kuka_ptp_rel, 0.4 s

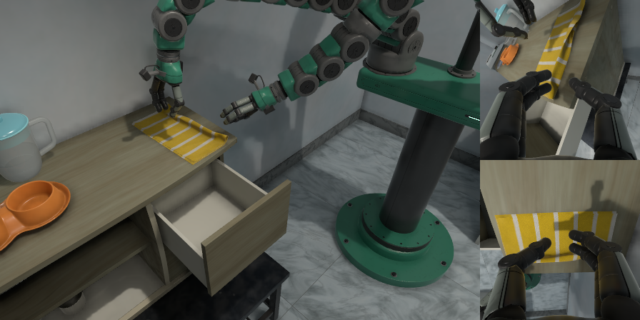R joints 16 24 4 2 -2 30 65, 818 -514 897, 15 -7 -99, 4 -100 7, 27, tips 0 -22 145, 12 21 147, -12 22 146. L joints -44 19 -3 22 17 -8 34, 683 -402 850, 69 -55 -47, -69 -30 -65, 26, tips 0 23 146, 12 -21 147, -12 -21 146. Camera 1279 233 1407, -55 -55 -64, -70 72 -2

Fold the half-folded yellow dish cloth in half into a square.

R: PTP_REL {A1 3.34, A2 0.83, A3 -2.15, A4 -0.92, A5 2.14, A6 1.69, A7 3.11}
L: PTP_REL {A1 -0.02, A2 0.01, A3 -0.01, A4 0.01, A5 0.06, A6 -0.03, A7 -0.01}
L: GRIP(26.4)
